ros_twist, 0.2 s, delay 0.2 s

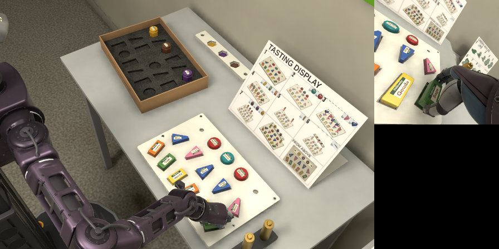R 421 -472 44, 0 0 -100, 92 -38 0, 53, tips 13 6 105, 20 71 105, 5 71 105, -8 36 47, -18 35 43. Base. Camera 82 -838 1119, 34 52 -78, 83 -55 0

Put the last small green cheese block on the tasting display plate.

twist: {linear: {x: 0.001, y: 0.002, z: -0.045}, angular: {x: 0.01, y: 0.00, z: 0.04}}
gripper: {position: 0.038}
thumb: {thumb_x: 0.000, thumb_y: 0.000, thumb_z: 0.000}
index: {index_x: 0.000, index_y: 0.000, index_z: 0.000}
middle: {middle_x: 0.000, middle_y: 0.000, middle_z: 0.000}
ring: {ring_x: 0.000, ring_y: 0.000, ring_z: 0.000}
little: {little_x: 0.000, little_y: 0.000, little_z: 0.000}
cmd_vel: {linear: {x: 0.000, y: 0.000}, angular: {z: 0.00}}
